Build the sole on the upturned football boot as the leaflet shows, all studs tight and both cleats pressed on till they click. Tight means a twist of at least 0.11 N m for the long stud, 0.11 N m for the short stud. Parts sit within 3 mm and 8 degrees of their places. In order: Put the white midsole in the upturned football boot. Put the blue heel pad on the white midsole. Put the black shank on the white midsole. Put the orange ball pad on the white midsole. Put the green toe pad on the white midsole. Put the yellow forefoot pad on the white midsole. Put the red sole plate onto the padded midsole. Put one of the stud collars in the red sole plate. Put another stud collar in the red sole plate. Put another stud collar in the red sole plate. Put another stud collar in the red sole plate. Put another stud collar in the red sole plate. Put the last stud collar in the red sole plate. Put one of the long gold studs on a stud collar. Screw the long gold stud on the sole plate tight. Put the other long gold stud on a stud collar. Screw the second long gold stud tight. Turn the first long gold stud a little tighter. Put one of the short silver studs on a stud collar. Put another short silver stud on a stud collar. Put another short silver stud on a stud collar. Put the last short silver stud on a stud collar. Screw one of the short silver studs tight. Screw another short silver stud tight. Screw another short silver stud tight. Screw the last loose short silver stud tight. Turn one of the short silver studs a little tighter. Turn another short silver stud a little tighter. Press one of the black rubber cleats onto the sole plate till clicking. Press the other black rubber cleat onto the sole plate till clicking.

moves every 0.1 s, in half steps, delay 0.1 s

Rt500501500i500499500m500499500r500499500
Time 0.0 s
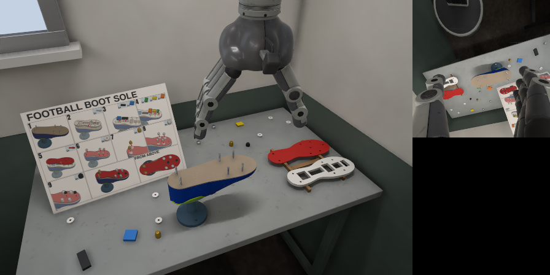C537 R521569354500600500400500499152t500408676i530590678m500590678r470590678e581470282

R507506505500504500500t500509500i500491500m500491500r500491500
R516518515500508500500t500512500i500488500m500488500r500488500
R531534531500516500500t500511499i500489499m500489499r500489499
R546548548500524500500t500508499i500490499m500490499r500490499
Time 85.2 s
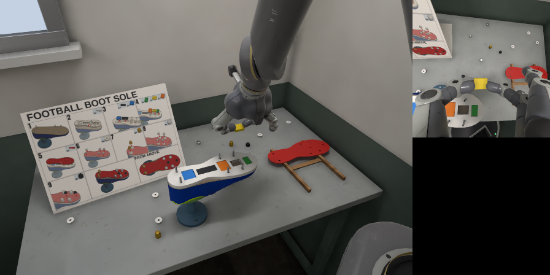C537 R523611406492589546594492533021t500476658i530595676m500520661r470595676e535476312

R489522416e505488461
R491530436e504496486
R493530463500500500500t500503499m500494497
R498524486t500502499i500504498m500496498r500505498
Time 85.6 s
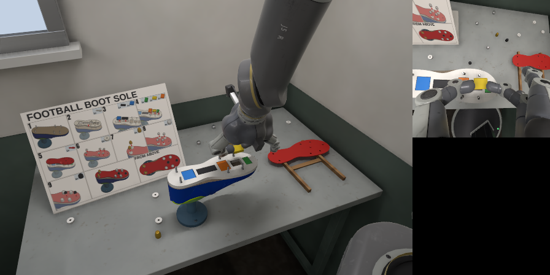C537 R521616389492588546594491533021t500476658i530595676m500520661r470595676e538473303

R500514497i500509495r500509496
Ri500511494r500511494
Ri500510495r500509495
Ri500507496r500507496
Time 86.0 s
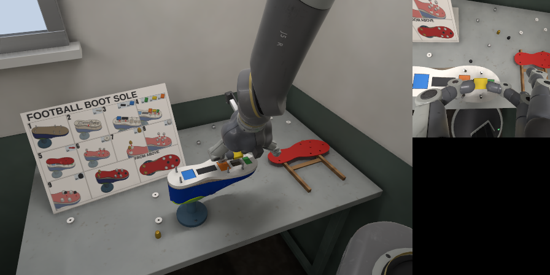C537 R520618388492588546594491533021t500476658i530604672m500520661r470604672e539473306

hold
hold
hold
R500502500494502497500
R500500500488502495500
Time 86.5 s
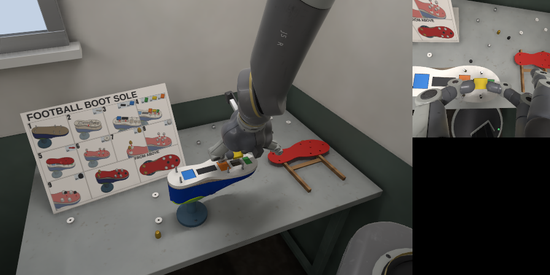C537 R520618388492588546594491533021t500476658i530609669m500520661r470609669e539473306

R496498501483500493500i500501499r500501499
R500498503476502492500
R501500504471504489500
R498498504472502487500
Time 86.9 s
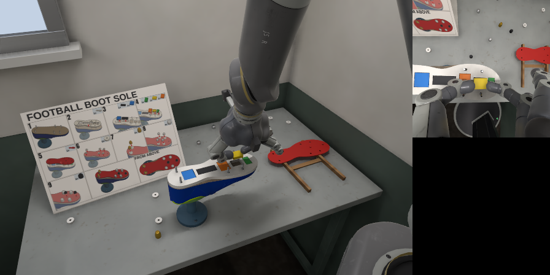C537 R520618388497594534594491533021t500476658i530609668m500520661r470609668e527477302

R500498503475502487500i500499501m500495497r500499501
R501500501479502492500i500497502m500494497r500497502
R501502501485502495500i500495503m500495497r500496503
R500502500492500497500i500497502
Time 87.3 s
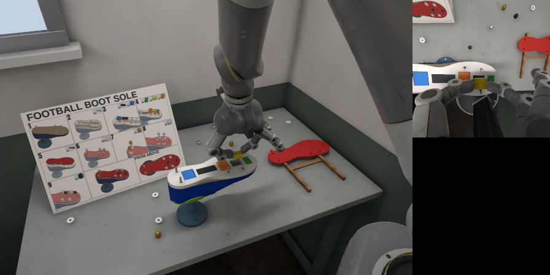C537 R520618388505598517594489534021t500475658i530609668m500520660r470609669e517483304

R499500501i500500501m500496498r500499500
Ri500503499r500502498
Ri500503498r500503498
hold
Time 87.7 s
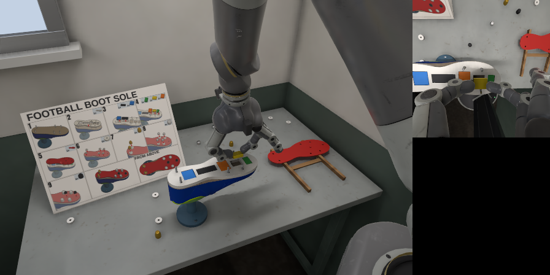C537 R520618388507599513593489534021t500475658i530608670m500520660r470606670e515484305

hold
R500502500499500499500r500501499
R500506500499500496500
R499510501499500496500
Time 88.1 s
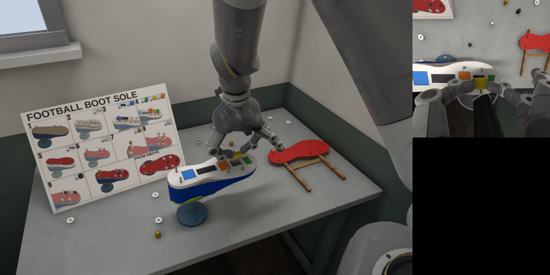C537 R520618388507599513593489534021t500475658i530609668m500520660r470609669e515485306

R499512501499500496500
R499512501500502494500
R499512501499502493500
R497510500497500494500
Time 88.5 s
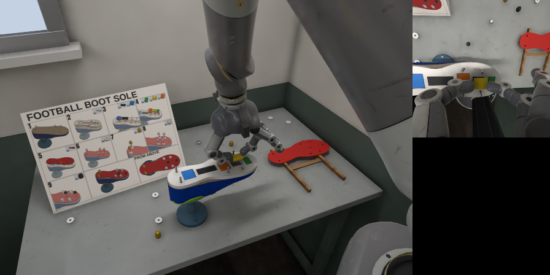C537 R520621389511599512593486533021t500475658i530610668m500520660r470610668e511488306

R500508500
R501508499
hold
R499502496
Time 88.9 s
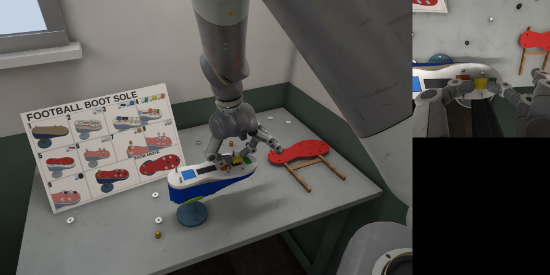C537 R520623389514598511593483534021t500475658i530610668m500520660r470610668e509490307

R499500496
R499500496
R499500499496500501500
R500502500491500502500
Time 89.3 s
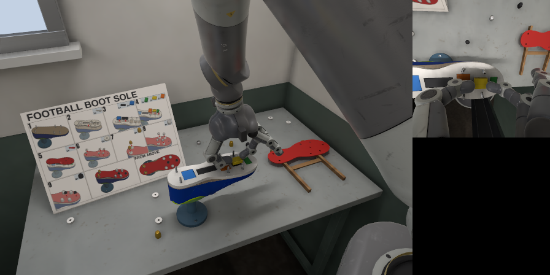C537 R520623388513598511593484534021t500476658i530610668m500520660r470610668e509490306

R503502503490500504500
R501502504491500502500
R501502501
R500500500499500501500
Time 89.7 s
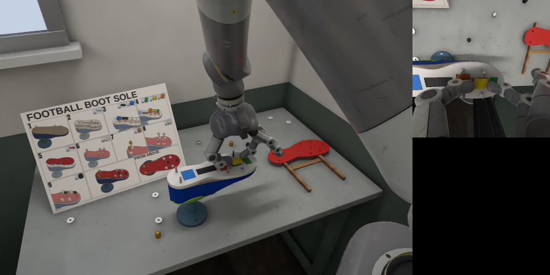C537 R520624388512599505593487534021t500475658i530610668m500520660r470610668e510490310

hold
hold
hold
Rt500501500m500497498
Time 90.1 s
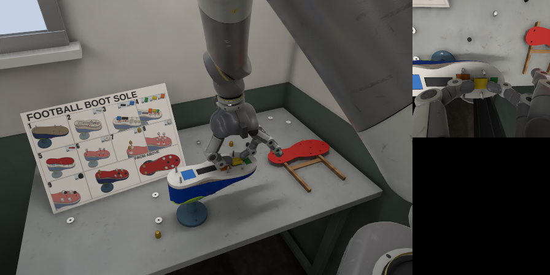C537 R520624388511599504593488535021t500475658i530610668m500520660r470610668e510490311

Rm500499499
Rt500499500m500501500
Rt500498500m500502500
Rt500496500m500504500
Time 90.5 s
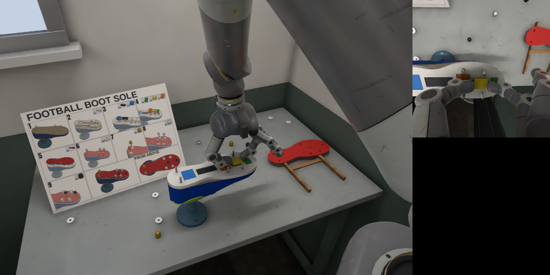C537 R520624388511599504593488535022t500475658i530610668m500520660r470610668e510490311

Rt500494500i500503498m500508500r500503498
Rt500496500i500509494m500506500r500509494
Ri500511492m500504500r500510493
Ri500510492r500509493
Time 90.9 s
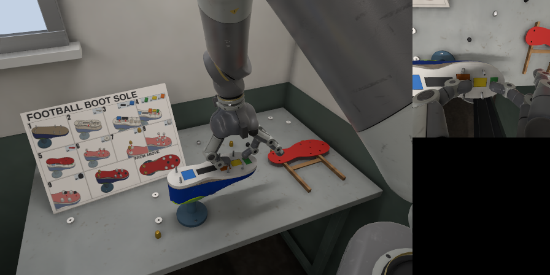C537 R520624388511599504593488535034t500470658i530615665m500527660r470615664e510490311

Ri500507494r500507495
Rr500505496
hold
Rr500501499
Ri500501499
hold
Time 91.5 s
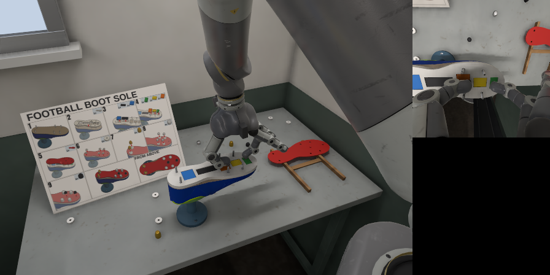C537 R520624388511599504593488535035t500470658i530624657m500528660r470624657e510490311

hold
R500490500
R500476500
R501462499
R501454499
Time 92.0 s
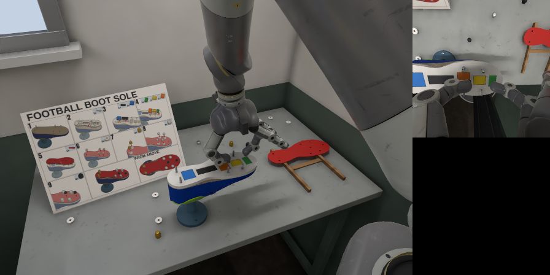C537 R520620388511599504593488534035t500470658i530624657m500528660r470624657e511489310

R500456500
R497468500
R499482501
hold
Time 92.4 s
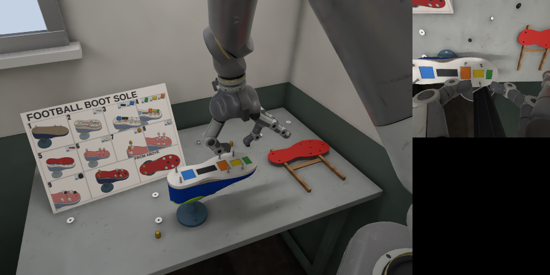C537 R520612388511599504593488535035t500470658i530624657m500528660r470624657e515485305

hold
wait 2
Rt500494506i500496503m500506505r500496503
Rt500479516i500486511m500524516r500486511
Rt500459520i500475517m500547519r500475517
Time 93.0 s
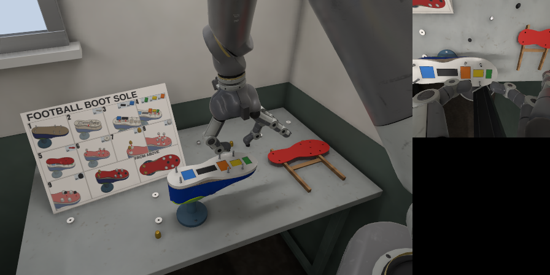C537 R520611388511599504593488535037t500469659i530624658m500529661r470624658e515485305

Rt500450513i500474516m500552512r500472517
Rt500458504i500478512m500534503r500478512
hold
Rt500488497m500507498r500495502
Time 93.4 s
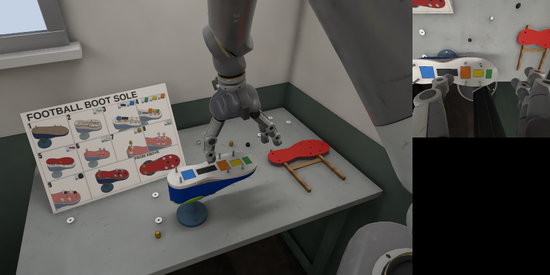C537 R520611388511599504593488535130t500426679i530599674m500579680r470598675e515485305

hold
R500498500500498500500t500501499i500496500m500499499r500496500
R504484504500492500500t500510499i500488500m500489500r500489500
R514470512500482500500t500511500i500489500m500488500r500489500
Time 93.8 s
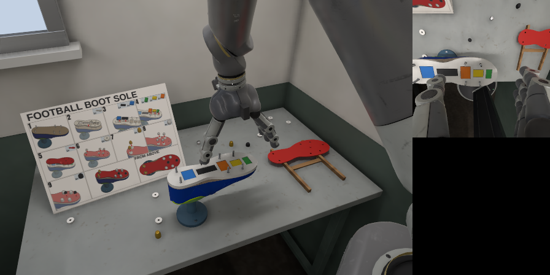C537 R520611388511599504593488535152t500409677i530591678m500589678r470590678e515485305

R534466532499470501500t500510499i500489499m500489499r500490499
R557472554497460503500t500508499i500489499m500490499r500490499
R570484569498454504500t500507500i500489500m500489500r500489500
R576498572498452504500t500506500i500488500m500488500r500488500
